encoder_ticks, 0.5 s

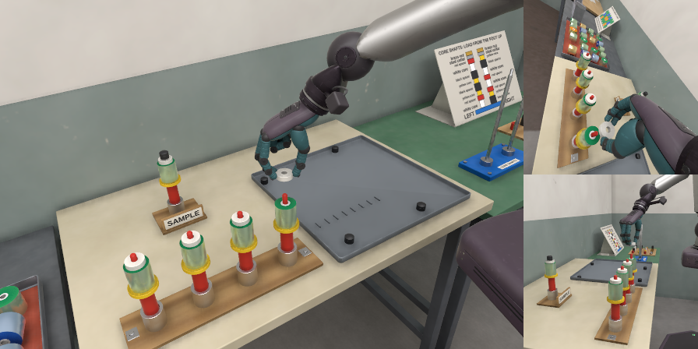R joints -45 14 15 103 12 27 -24, 295 451 241, 0 1 -100, 30 96 1, 27, tips 14 24 124, 24 66 125, 7 67 125, -10 43 56, -22 42 51. Torso joints 630. Base. Camera -308 597 628, 83 -14 -53, -21 -97 -7
1539,2211,2216,3218,2187,2357,1774,27,14,24,124,24,66,125,7,67,125,-10,43,56,-22,42,51,630,0,0,2048

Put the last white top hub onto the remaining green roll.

1533,2231,2214,3229,2179,2331,1777,12,14,33,123,23,63,124,7,63,124,-10,43,56,-22,42,51,630,0,0,2048
